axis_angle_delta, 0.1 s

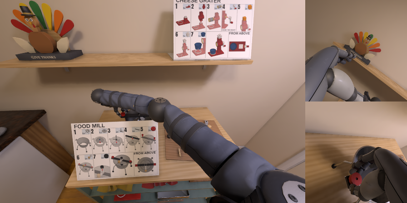R 680 -40 175, 1 1 -100, 45 -89 0, 20, tips 10 27 124, 24 59 124, 6 66 126, -10 42 56, -22 42 51. L 374 330 550, 59 -80 -10, -78 -53 -33, 96, tips 15 12 123, 21 -106 124, 4 -106 125, -13 -107 122, -28 -104 102. Base. Camera 132 -33 638, 75 -31 -58, -39 -92 0

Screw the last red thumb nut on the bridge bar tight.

right position: -0.4 -0.1 -0.2; rotation: -0.09 0.22 -0.97 3.4; gripper: 0.2; thumb: 1.1 1.4 -0.3; index: -0.2 -0.2 -0.1; middle: -0.1 -1.3 -0.4; ring: 0.0 0.1 0.0; little: 0.0 0.0 0.0
left position: -0.1 -0.1 0.0; rotation: 0.21 -0.96 -0.18 0.1
base: 0.0 0.0 0.0
